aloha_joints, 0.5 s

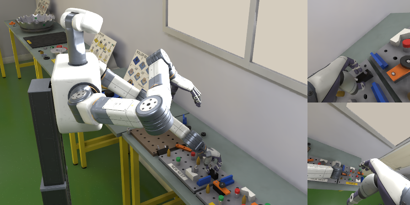R joints 108 50 -81 128 -103 93 -103, 460 -151 454, 0 0 -100, 100 0 0, 96, tips 15 -12 123, 21 106 124, 4 106 125, -13 107 122, -28 104 102. L joints 54 -7 -79 48 13 -69 87, 638 -69 39, 4 -1 -100, -95 -32 -3, 31, tips 15 -24 124, 24 -70 125, 7 -70 126, -10 -40 63, -21 -39 58. Torso joints 888. Base. Camera 133 -1459 1126, 14 88 -44, 99 -16 -1
[0.936, -0.129, -1.386, 0.835, 0.225, -1.210, 1.527, 0.33, 0.015, -0.024, 0.124, 0.024, -0.070, 0.125, 0.007, -0.070, 0.126, -0.010, -0.040, 0.063, -0.021, -0.039, 0.058, 1.884, 0.872, -1.416, 2.242, -1.801, 1.622, -1.793, 1.00, 0.015, -0.012, 0.123, 0.021, 0.106, 0.124, 0.004, 0.106, 0.125, -0.013, 0.107, 0.122, -0.028, 0.104, 0.102, 0.888, 0.000, 0.000, 0.000]

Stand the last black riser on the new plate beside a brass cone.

[1.039, 0.227, -1.522, 1.349, 0.448, -1.051, 1.091, 0.78, 0.015, -0.002, 0.124, 0.024, -0.092, 0.126, 0.007, -0.092, 0.126, -0.010, -0.040, 0.065, -0.021, -0.039, 0.059, 1.885, 0.873, -1.415, 2.242, -1.799, 1.622, -1.795, 1.00, 0.015, -0.012, 0.123, 0.021, 0.106, 0.124, 0.004, 0.106, 0.125, -0.013, 0.107, 0.122, -0.028, 0.104, 0.102, 0.887, 0.000, 0.000, 0.000]
